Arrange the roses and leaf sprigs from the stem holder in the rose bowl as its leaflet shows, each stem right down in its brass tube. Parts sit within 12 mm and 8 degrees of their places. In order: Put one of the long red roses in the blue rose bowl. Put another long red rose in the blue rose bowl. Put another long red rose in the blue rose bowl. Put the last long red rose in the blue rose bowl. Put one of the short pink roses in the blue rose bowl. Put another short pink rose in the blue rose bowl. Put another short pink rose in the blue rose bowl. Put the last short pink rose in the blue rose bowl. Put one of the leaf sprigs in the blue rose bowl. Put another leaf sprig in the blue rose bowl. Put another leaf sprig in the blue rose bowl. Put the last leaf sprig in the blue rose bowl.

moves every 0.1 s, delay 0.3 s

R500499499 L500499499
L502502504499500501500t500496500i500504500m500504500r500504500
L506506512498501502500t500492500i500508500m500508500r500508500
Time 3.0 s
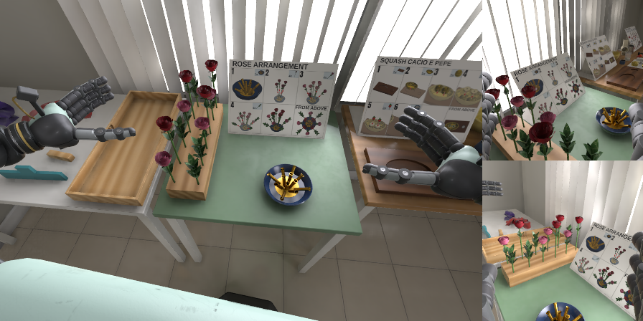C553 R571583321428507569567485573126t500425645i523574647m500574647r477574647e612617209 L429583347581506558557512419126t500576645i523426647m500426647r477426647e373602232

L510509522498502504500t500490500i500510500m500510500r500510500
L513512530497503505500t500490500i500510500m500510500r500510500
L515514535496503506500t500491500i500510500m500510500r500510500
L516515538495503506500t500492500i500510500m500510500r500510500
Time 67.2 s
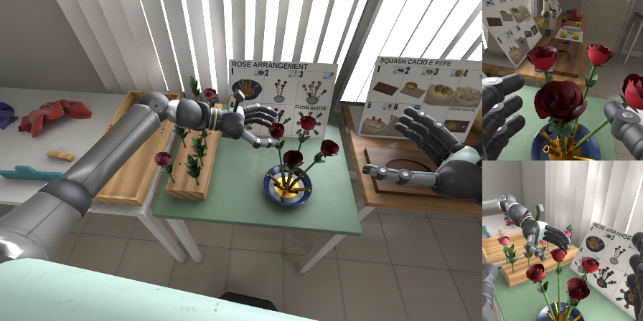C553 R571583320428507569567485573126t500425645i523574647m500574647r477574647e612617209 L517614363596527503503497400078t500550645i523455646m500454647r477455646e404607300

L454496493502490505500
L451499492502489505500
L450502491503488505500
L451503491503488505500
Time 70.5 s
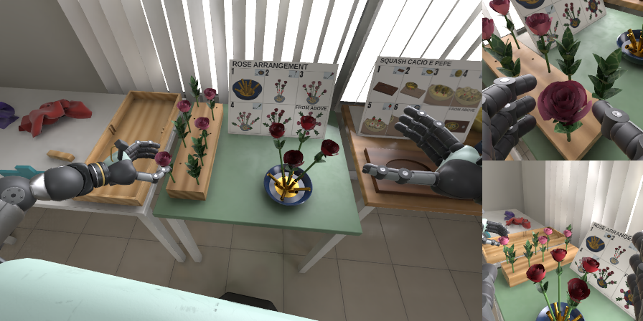C553 R571583321428507569567485573126t500425645i523574647m500574647r477574647e612617209 L439633350563546563564516424054t500538645i523467647m500467647r477467647e372601232

Lt500499500i500506500m500501500r500506500
Li500506500r500506500
Li500506500r500506500
Li500506500r500506500
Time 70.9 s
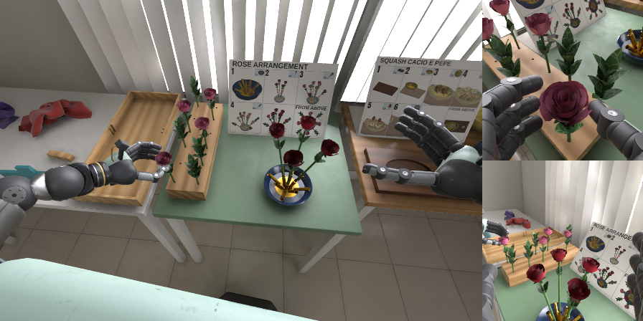C553 R571583321428507569567485573126t500425645i523574647m500574647r477574647e612617209 L439633350563546563564516424046t500534645i523474647m500470647r477475647e372602232

Li500506500r500506500
Li500506500r500506500
Li500506500r500506500
Li500506500r500506500
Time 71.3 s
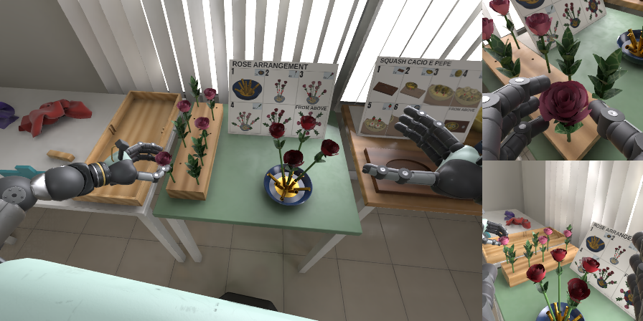C553 R571583321428507569567485573126t500425645i523574647m500574647r477574647e612617209 L439633350563546563564516424047t500534645i523481647m500470647r477482647e372602232

Li500506500r500502500
Li500506499
Li500506500r500500499
Li500505500
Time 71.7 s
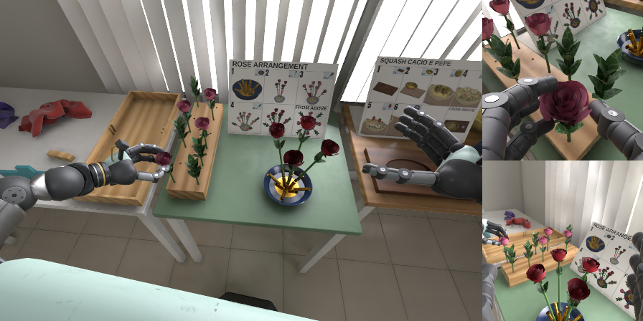C553 R571583321428507569567485573126t500425645i523574647m500574647r477574647e612617209 L439633350563546563564516424047t500535645i523487647m500470647r477486648e372602232

L501499499t500498499i500500499m500502499r500503499
Lt500495499i500500499m500503499r500505499
Lt500493499i500501499m500504499
Lt500493499
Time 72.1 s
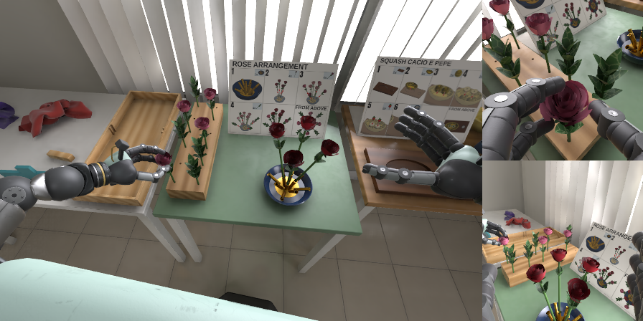C553 R571583321428507569567485573126t500425645i523574647m500574647r477574647e612617209 L439633350563546563564516424047t500534645i523493646m500470647r477486647e372602232

Lm500504499r500505498
Li500502499m500505499
L500498499
L500495499
L501489498
L500484498
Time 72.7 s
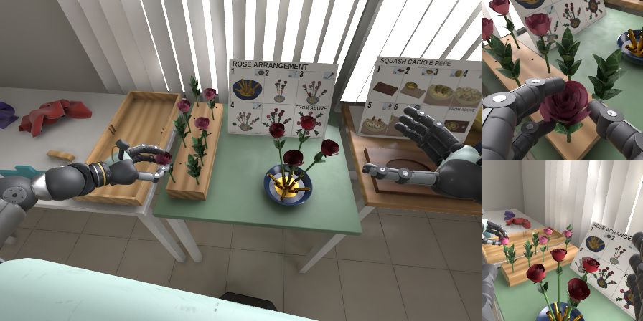C553 R571583321428507569567485573126t500425645i523574647m500574647r477574647e612617209 L439633350563546563564516424045t500533645i523493646m500471647r477487647e372602232

L500479499
L500475499
L500473500
L500474499
